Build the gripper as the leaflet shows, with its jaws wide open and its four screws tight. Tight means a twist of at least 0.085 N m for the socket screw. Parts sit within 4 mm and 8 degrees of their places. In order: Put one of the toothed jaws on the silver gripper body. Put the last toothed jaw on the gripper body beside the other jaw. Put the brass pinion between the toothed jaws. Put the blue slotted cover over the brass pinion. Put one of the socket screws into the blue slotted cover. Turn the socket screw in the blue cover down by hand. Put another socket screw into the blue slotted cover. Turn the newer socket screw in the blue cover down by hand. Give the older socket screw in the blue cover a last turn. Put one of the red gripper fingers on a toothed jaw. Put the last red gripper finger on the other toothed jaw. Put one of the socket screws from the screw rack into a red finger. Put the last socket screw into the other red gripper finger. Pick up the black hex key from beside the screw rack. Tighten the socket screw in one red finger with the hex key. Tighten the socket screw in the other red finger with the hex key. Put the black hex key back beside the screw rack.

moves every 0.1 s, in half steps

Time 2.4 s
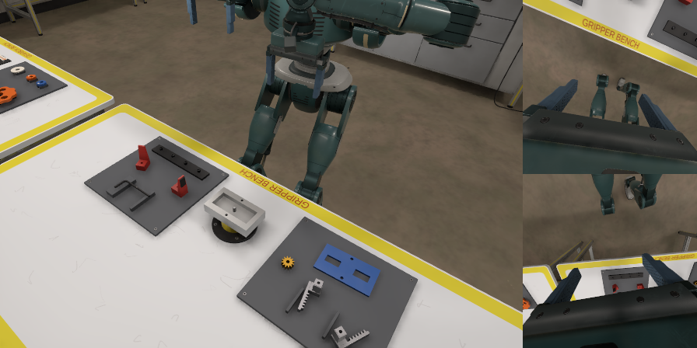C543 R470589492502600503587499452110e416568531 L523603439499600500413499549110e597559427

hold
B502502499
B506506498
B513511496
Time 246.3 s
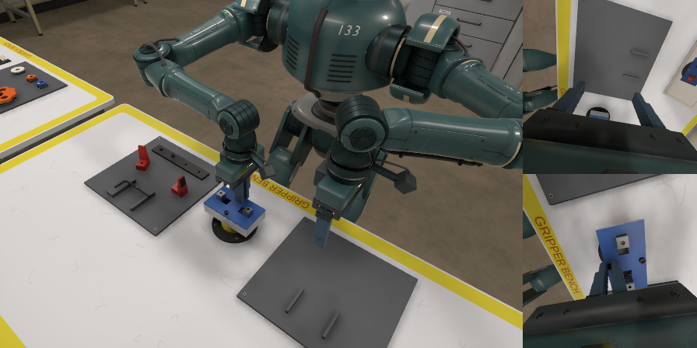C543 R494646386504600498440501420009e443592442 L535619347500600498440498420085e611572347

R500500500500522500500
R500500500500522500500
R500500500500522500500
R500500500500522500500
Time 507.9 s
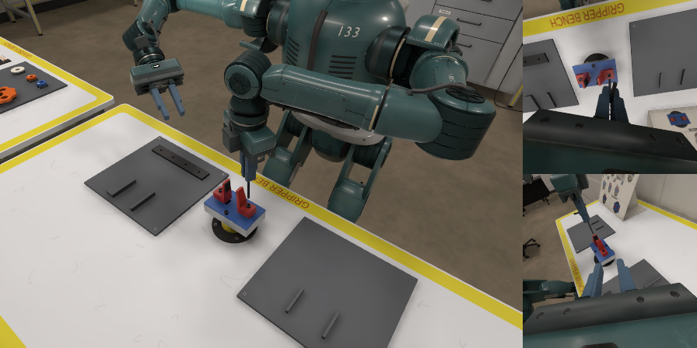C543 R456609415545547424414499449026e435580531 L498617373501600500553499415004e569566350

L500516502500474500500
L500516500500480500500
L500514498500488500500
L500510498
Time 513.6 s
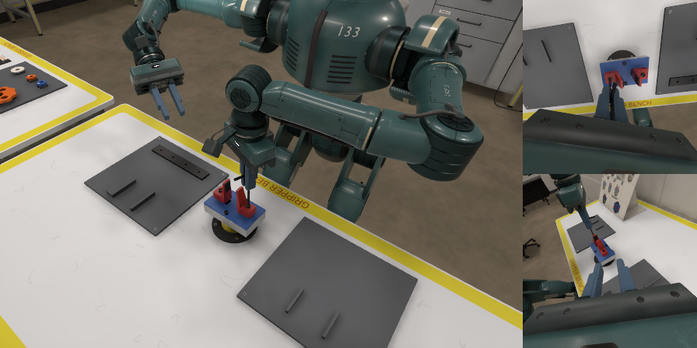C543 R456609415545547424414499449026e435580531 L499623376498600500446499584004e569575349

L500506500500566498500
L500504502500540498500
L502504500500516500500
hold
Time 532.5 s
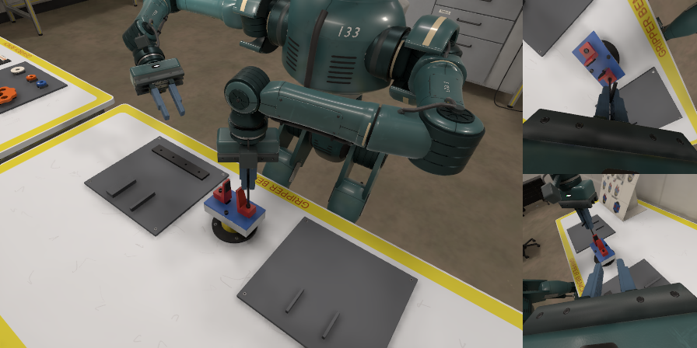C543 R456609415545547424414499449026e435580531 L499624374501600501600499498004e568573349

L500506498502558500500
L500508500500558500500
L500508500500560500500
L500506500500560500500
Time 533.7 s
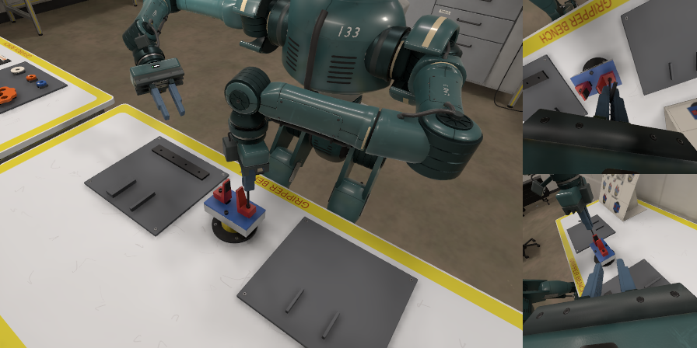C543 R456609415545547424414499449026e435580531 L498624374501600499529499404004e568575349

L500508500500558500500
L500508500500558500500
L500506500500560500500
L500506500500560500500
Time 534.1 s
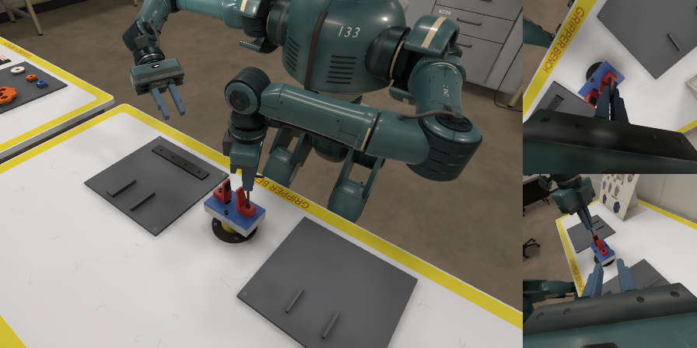C543 R456609415545547424414499449026e435580531 L497624374501600499481499402004e568575349

L500508500500558500500
L500508500500560500500
L500508500500560500500
L500508500500558500500
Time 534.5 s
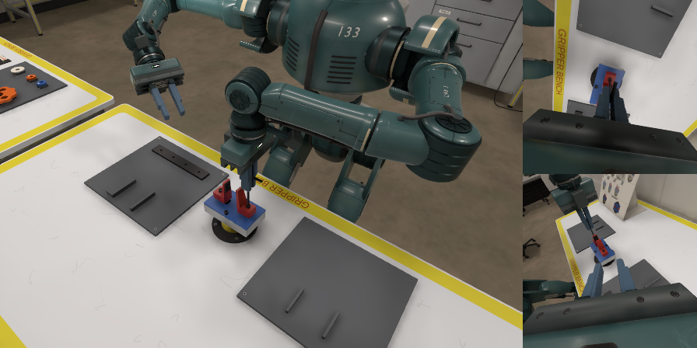C543 R456609415545547424414499449026e435580531 L497624375500600498441499419004e568576349

L500508500500558500500
L500508500502560500500
L498506500502560498500
L498508500500560498500
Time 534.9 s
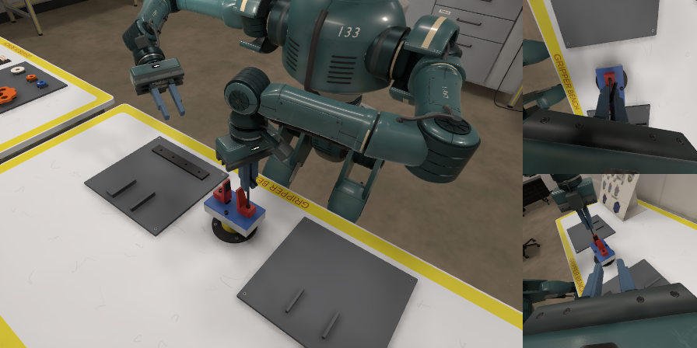C543 R456609415545547424414499449026e435580531 L497624375500600499413499451004e568576349

L500508500500560500500
L502506500500560502500
L500506500502560500500
L498508500502558498500
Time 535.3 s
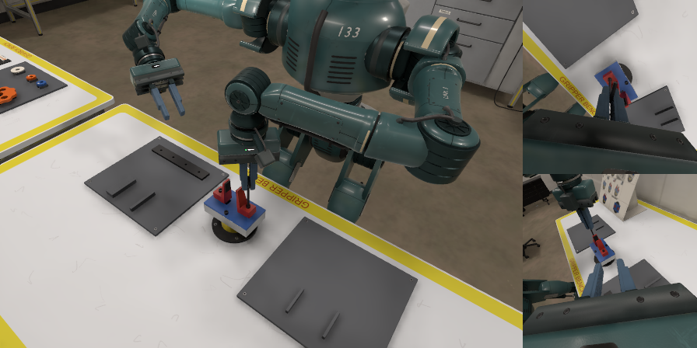C543 R456609415545547424414499449026e435580531 L497624376499600499400499493004e568577349

L500508500500558500500
L500508502500560500500
L500506502500560500500
L500508500502558500500
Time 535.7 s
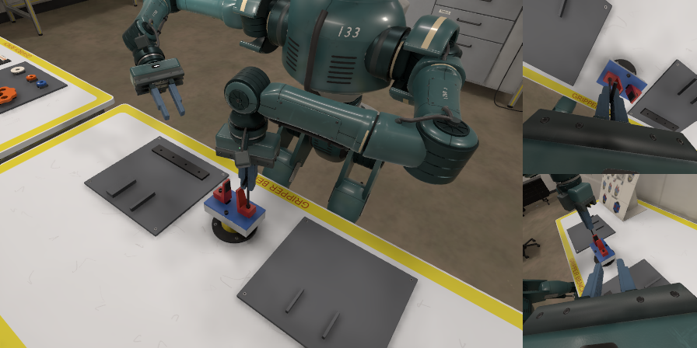C543 R456609415545547424414499449026e435580531 L498624376499600499407499536004e568577349

L500508500502558500500
L500506502500560500500
L500506500500560500500
L502508500502560500500
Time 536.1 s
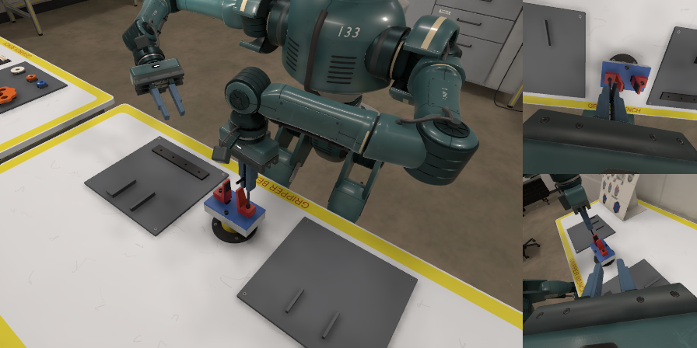C543 R456609415545547424414499449026e435580531 L498624376498600500431499572004e568577349

L502508500502560500500
L500508500500558498500
L500508500500558498500
L500508500500560498500
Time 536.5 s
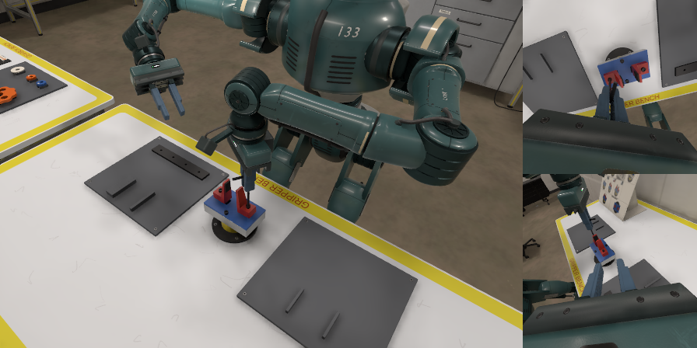C543 R456609415545547424414499449026e435580531 L499624376499600500462499593004e568578349

L502508500500560500500
L502508500500556500500
L502508500500534500500
hold
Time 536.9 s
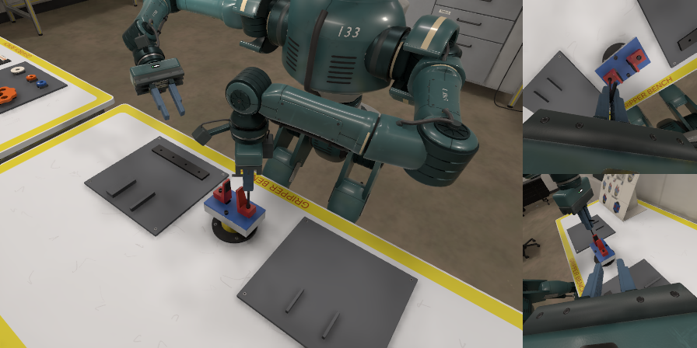C543 R456609415545547424414499449026e435580531 L499624376498600501498499600004e568578349

hold
L500504500502502498500
L500498498
L500494500
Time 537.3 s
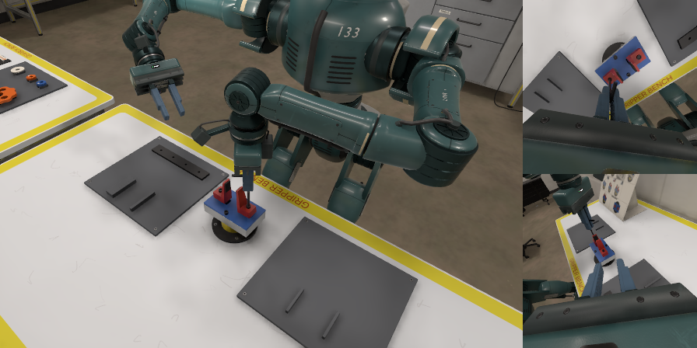C543 R456609415545547424414499449026e435580531 L499624376499600501499498600004e568578349

L500492500500492500500
L500494502498454500500
L500498500500416500500
L500500500500398500500
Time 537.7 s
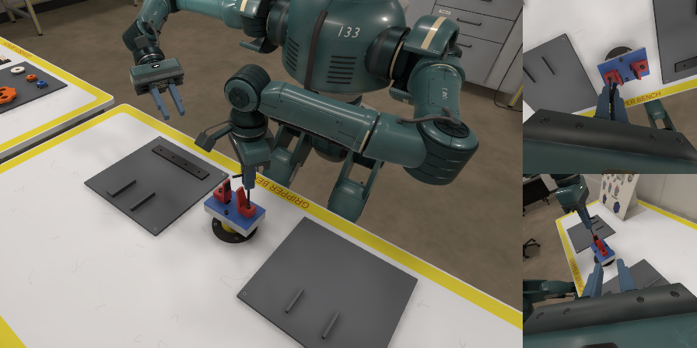C543 R456609415545547424414499449026e435580531 L499623376499600501458499591004e568577349

L500502500500394500500
L498502500500392500500
L498500500500392500500
L500500500500394500500
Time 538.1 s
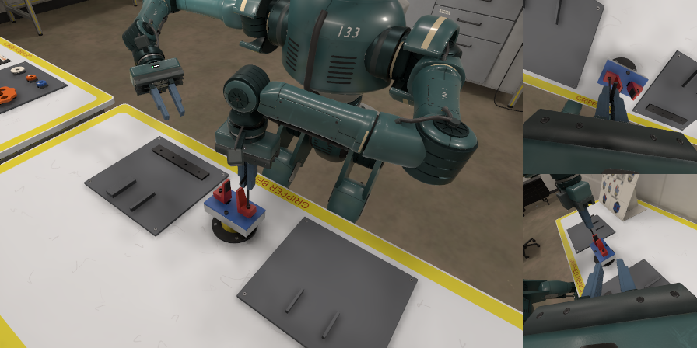C543 R456609415545547424414499449026e435580531 L497623376499600499406499533004e568577349

L500500500500392500500
L500500500500392500500
L500498500500390500500
L500498500500392500500e502490500
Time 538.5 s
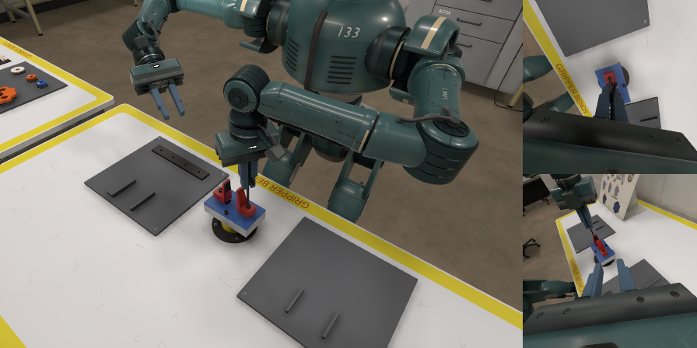C543 R456609415545547424414499449026e435580531 L497623376500600499407499463004e568577349

L500500500500394500500
L500500498500392500500
L502500500500392500500
L502500502498392500500
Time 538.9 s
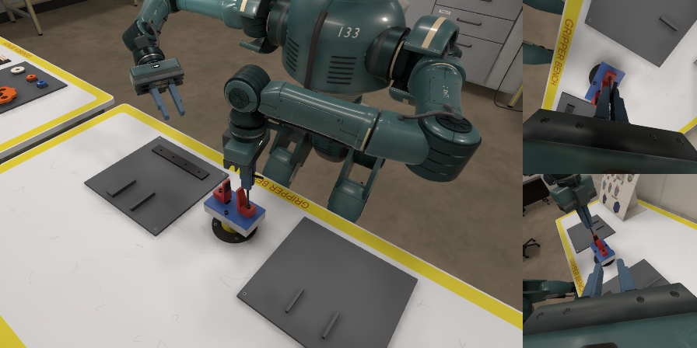C543 R456609415545547424414499449026e435580531 L497623374501600499462499408004e568576349

L500500502498392500500
L500500500500392500500
L500500500500392500500
L502500500500392500500
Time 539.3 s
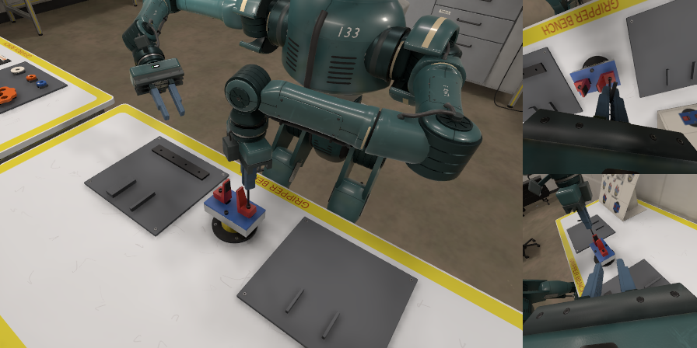C543 R456609415545547424414499449026e435580531 L498623374501600499549499413004e568575349

L500500500500392500500
L500500500500392500500
L500500500500392500500
L500500500500392500500
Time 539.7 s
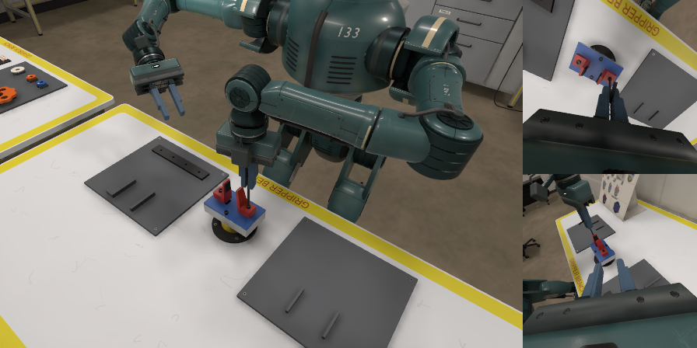C543 R456609415545547424414499449026e435580531 L499623374501600500594499465004e569575349

L500500500500392500500e500488500
Re500500500 L498500500500392500500
L498500500500398500500
L500500502500436500500
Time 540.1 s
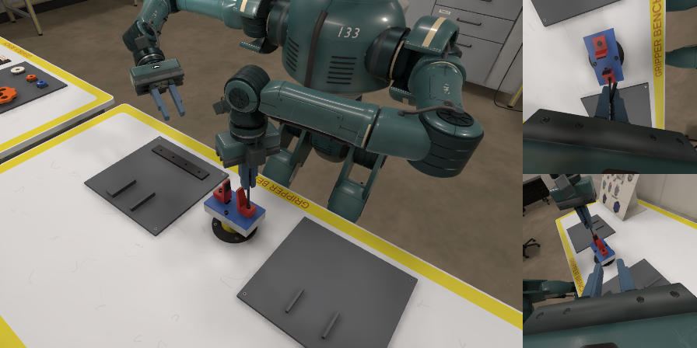C543 R456609415545547424414499449026e435580531 L499623375501600501588499547004e568574349

hold
hold
hold
L500502498
L500504500
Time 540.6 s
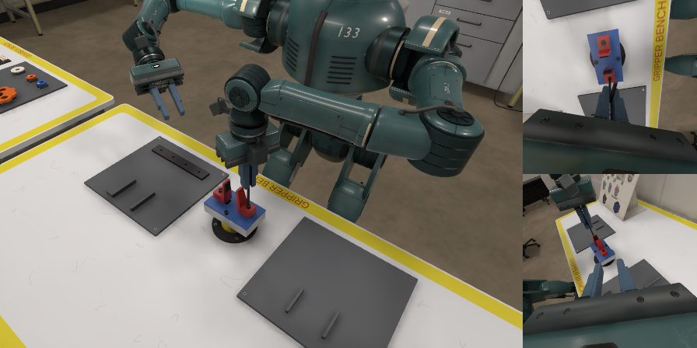C543 R456609415545547424414499449026e435580531 L499623375500600501586499551004e568573349

L500506500
L500508500
L500508500502500500500
L500508500
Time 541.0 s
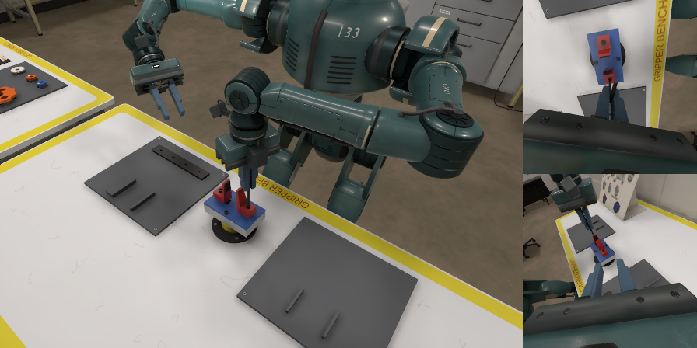C543 R456609415545547424414499449026e435580531 L499624375500600501586499551004e568574349

L500506500500504500500
L500506500500524500500
L500508500500546500500
L500508500502556500500
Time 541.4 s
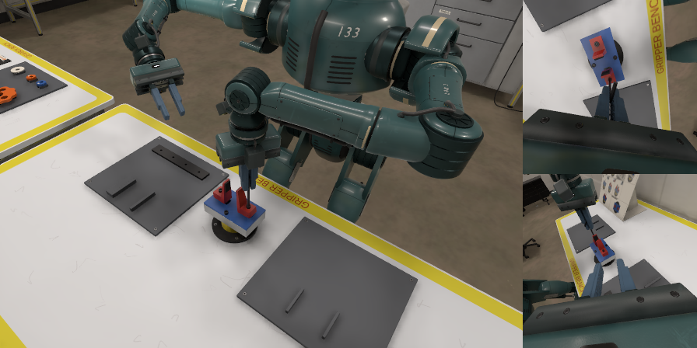C543 R456609415545547424414499449026e435580531 L499624375501600501594499535004e569574349

L500506500502558500500
L500506500500560500500
L500508500500560500500
L500506500500560500500
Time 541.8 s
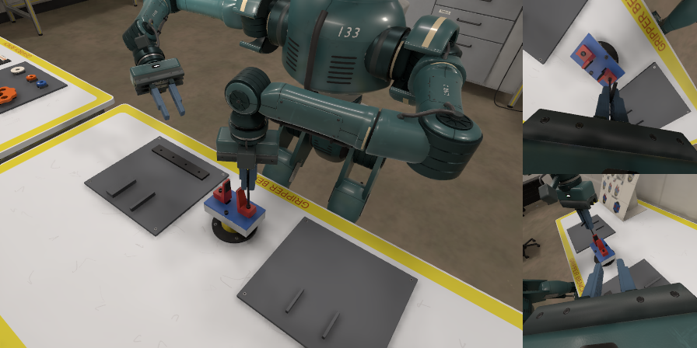C543 R456609415545547424414499449026e435580531 L499624374501600501599499487004e568575349

L500506500500558500500
L500508500500560500500
L500508500500560500500
L500506500500558500500
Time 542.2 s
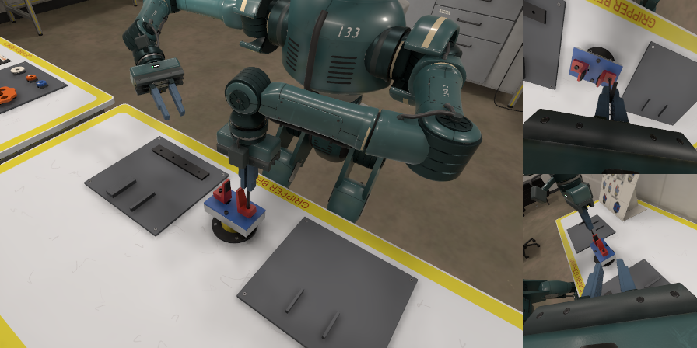C543 R456609415545547424414499449026e435580531 L499624374501600500585499447004e568575349

L500506500502558500500
L500508500502560500500
L500508500500560500500
L500508500500560500500
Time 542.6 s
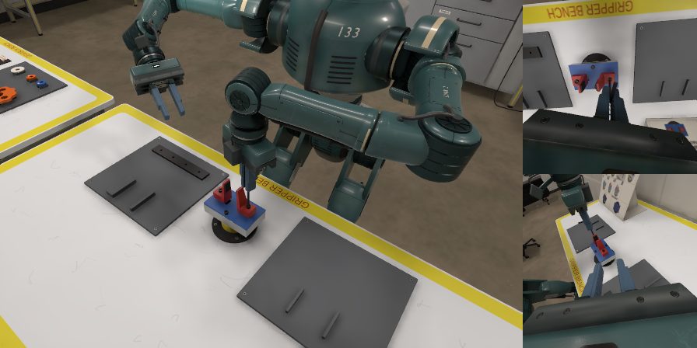C543 R456609415545547424414499449026e435580531 L498624374501600499554499416004e568576349

L500506500500560500500
L500508500500560500500
L500508500500558500500
L500506500500558500500
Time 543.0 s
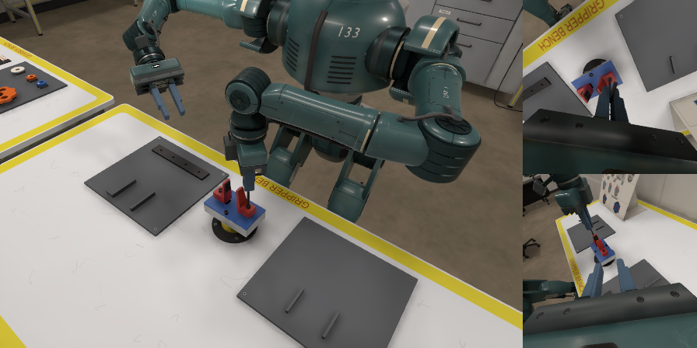C543 R456609415545547424414499449026e435580531 L498624374501600499514499401004e568576349

L498506500502560500500
L498508500502560500500
L498508500500560500500
L498506500500560500500
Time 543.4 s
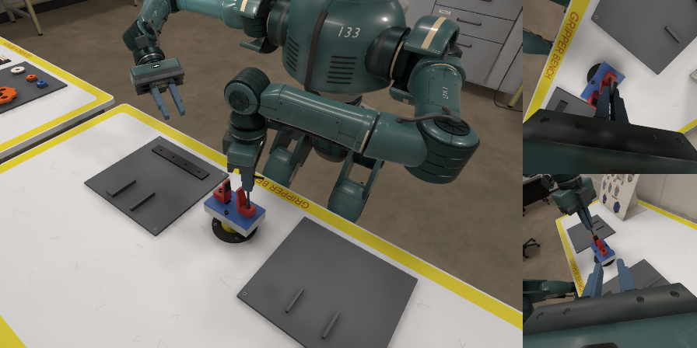C543 R456609415545547424414499449026e435580531 L497624374501600499475499403004e568577349

L498506500500560500500
L500508500502560502500
L500506500502560502500
L498506502500558500500
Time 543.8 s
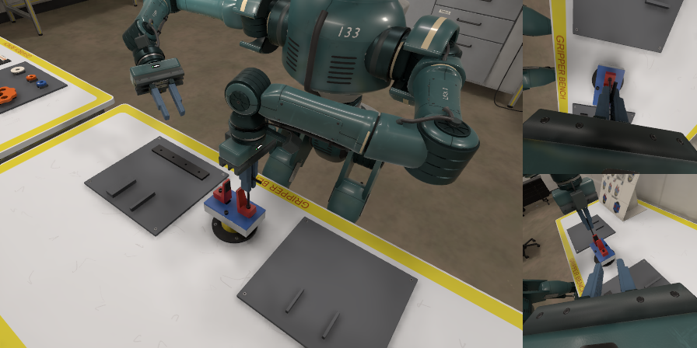C543 R456609415545547424414499449026e435580531 L497624375500600499437499422004e568577349

L498508502500560500500
L498508500502560500500
L500506500502560502500
L500506500502560502500
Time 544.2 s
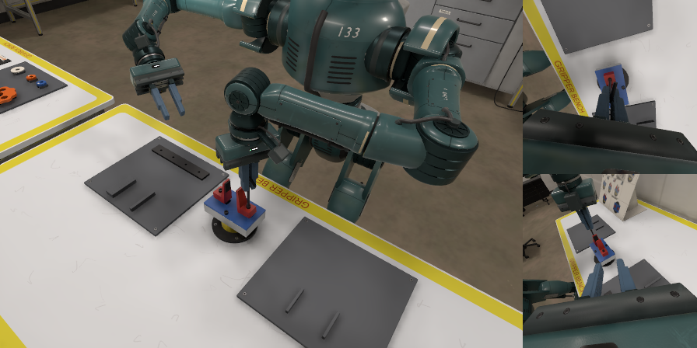C543 R456609415545547424414499449026e435580531 L497624375499600498408499462004e568577349

L498508502500558500500
L498508502500560500500
L498508500502560500500
L500506500502558500500
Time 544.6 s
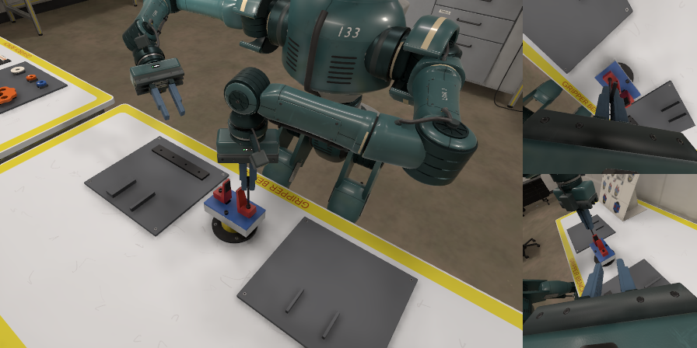C543 R456609415545547424414499449026e435580531 L497624376499600499400499504004e568578349

L500508500502560500500
L500508502500560500500
L500506500502560500500
L500508500502560500500
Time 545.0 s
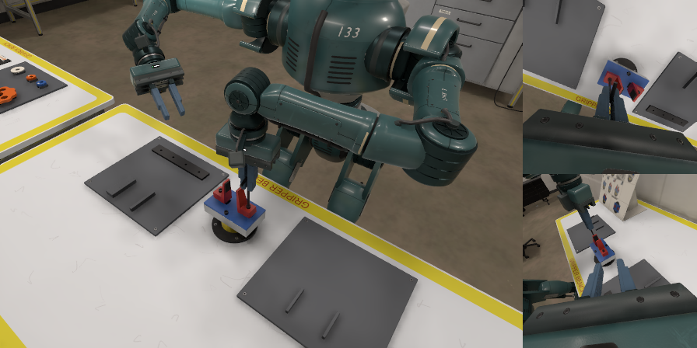C543 R456609415545547424414499449026e435580531 L498624376499600500411499546004e568578349

L500508500502560500500
L500506502500558500500
L500508502500558500500
L500508502500560500500
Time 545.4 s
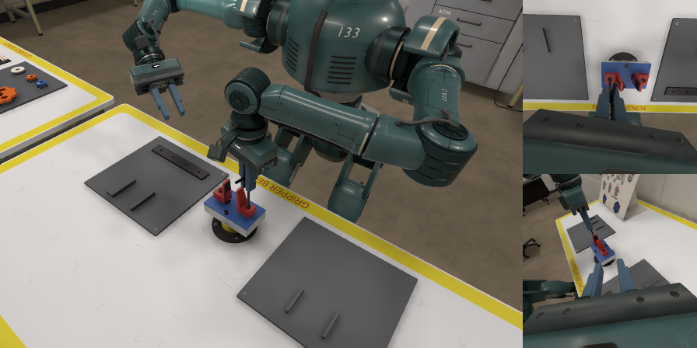C543 R456609415545547424414499449026e435580531 L498624376499600500434499575004e568578349

L500508500502560500500
L500506500502560500500
L500506500502560500500
L500508502500560500500
